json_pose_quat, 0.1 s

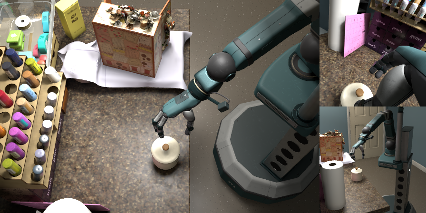R 153 593 175, -27 30 -92, 60 79 9, 60, tips 15 9 124, 21 84 125, 4 84 125. Camera -120 896 1157, 33 -30 -90, -68 -73 -1
{"arm": {"position": [0.153, 0.593, 0.175], "rotation": [0.177, -0.305, -0.930, -0.105], "gripper": 0.060, "thumb": [0.015, 0.009, 0.124], "index": [0.021, 0.084, 0.125], "middle": [0.004, 0.084, 0.125]}}

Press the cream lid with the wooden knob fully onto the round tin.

{"done": true}
